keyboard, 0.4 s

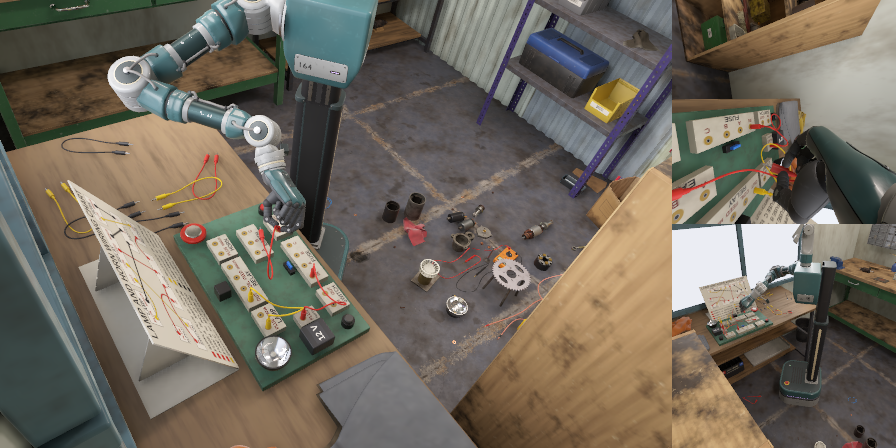R -14 858 733, -24 79 -56, 90 -3 -44, 0, tips 18 35 106, 18 56 108, 6 45 63, -10 43 56, -22 42 51. Base. Camera 1791, 10 74 67, 99 -14 0

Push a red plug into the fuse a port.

> d46 f16 s8 k15 q1 j4 thumb 1 2 -2 index 2 -3 -3
